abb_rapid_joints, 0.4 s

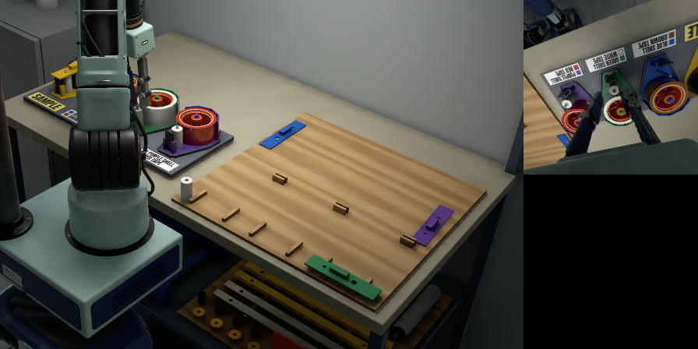R joints -47 31 -5 98 -2 48 46, 429 343 110, 9 -2 -100, 4 100 -1, 37. Torso joints 354. Base. Camera -630 -768 954, 67 47 -57, 61 -79 7
MoveAbsJ [-46.6,30.9,-4.9,97.6,-2.1,48.4,46.1], vmax, fine, tool0;
g_MoveTo 37.2;
Set_torso [353.6];
Set_base [0.0,0.0,0.0];

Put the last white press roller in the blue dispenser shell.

MoveAbsJ [-48.4,18.8,-11.6,111.8,-1.4,48.2,64.1], vmax, fine, tool0;
g_MoveTo 41.1;
Set_base [0.2,0.0,0.0];
